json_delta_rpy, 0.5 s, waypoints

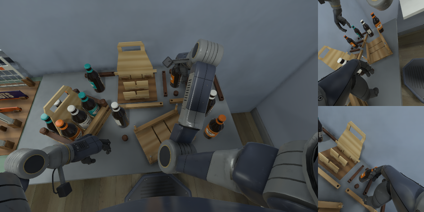R 526 -142 229, -1 0 -100, 99 10 -1, 50, tips 15 14 124, 24 79 125, 6 79 125, -10 40 66, -22 39 59. L 250 203 132, -1 0 -100, -58 81 0, 41, tips 15 -19 124, 24 -75 125, 6 -74 125, -10 -40 66, -21 -39 59. Base. Head -6 60. Camera 99 -5 734, 49 -5 -87, -10 -99 0

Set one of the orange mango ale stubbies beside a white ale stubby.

{"right": {"position": {"x": 115.2, "y": -12.9, "z": -8.3}, "rotation": {"roll": -0.2, "pitch": -0.6, "yaw": -5.6}, "thumb": {"thumb_x": 0.1, "thumb_y": -0.4, "thumb_z": -0.1}, "ring": {"ring_x": 0.0, "ring_y": 0.0, "ring_z": 0.1}, "little": {"little_x": 0.1, "little_y": 0.0, "little_z": 0.0}}, "left": {"rotation": {"roll": 0.1, "pitch": 0.0, "yaw": 0.0}, "thumb": {"thumb_x": -0.1, "thumb_y": -0.3, "thumb_z": 0.0}, "index": {"index_x": 0.0, "index_y": -0.6, "index_z": -0.1}, "middle": {"middle_x": 0.0, "middle_y": -0.1, "middle_z": 0.0}, "ring": {"ring_x": 0.0, "ring_y": 0.0, "ring_z": -0.1}, "little": {"little_x": 0.2, "little_y": 0.0, "little_z": 0.0}}, "base": {"forward": 0.1, "left": 0.0, "turn_left": 0.0}, "head": {"pan": -0.1, "tilt": 0.0}}
